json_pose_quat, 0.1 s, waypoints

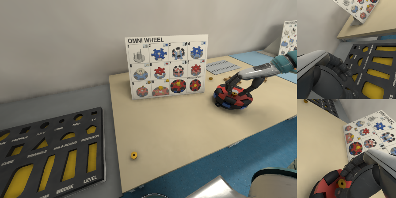R 365 -520 95, 3 3 -100, 71 70 4, 27, tips 15 26 124, 24 68 125, 7 68 125. L 363 361 173, 0 0 -100, -82 58 0, 31, tips 15 -24 125, 24 -70 126, 6 -70 125. Base. Head -23 44. Camera 203 -32 382, 66 -27 -70, -38 -92 0
{"right": {"position": [0.365, -0.520, 0.095], "rotation": [0.007, 0.386, 0.922, 0.019], "gripper": 0.027, "thumb": [0.015, 0.026, 0.124], "index": [0.024, 0.068, 0.125], "middle": [0.007, 0.068, 0.125]}, "left": {"position": [0.363, 0.361, 0.173], "rotation": [0.000, 0.460, -0.888, 0.000], "gripper": 0.031, "thumb": [0.015, -0.024, 0.125], "index": [0.024, -0.070, 0.126], "middle": [0.006, -0.070, 0.125]}, "base": [0.000, 0.000, 0.000], "head": [-0.394, 0.773]}

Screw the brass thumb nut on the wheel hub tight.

{"right": {"position": [0.365, -0.519, 0.095], "rotation": [0.003, 0.253, 0.967, 0.016], "gripper": 0.026, "thumb": [0.016, 0.026, 0.124]}, "left": {"position": [0.363, 0.360, 0.172], "rotation": [-0.001, 0.461, -0.888, 0.000], "gripper": 0.032, "middle": [0.006, -0.069, 0.125]}, "base": [0.000, 0.000, 0.001], "head": [-0.391, 0.773]}
